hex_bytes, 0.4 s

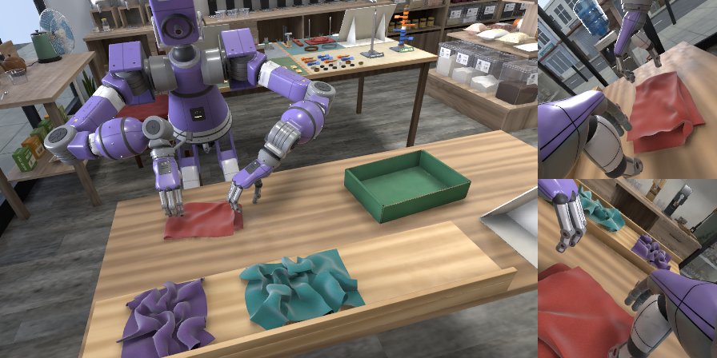R -306 583 748, 0 100 0, 22 0 -98, 65, tips 15 6 125, 21 87 126, 4 85 126, -13 86 122. L -110 586 740, -12 99 -7, 88 14 46, 44, tips 15 -18 125, 21 -76 125, 4 -76 125, -13 -77 122. Base. Camera 658, -4 57 82, 100 7 0

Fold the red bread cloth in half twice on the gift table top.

82281D80281C7E078C5A68007FE7F37FF7EC7F38017F28008017F28008217F780482A7F98249097FD7F2800800800800800800800800800800800800800
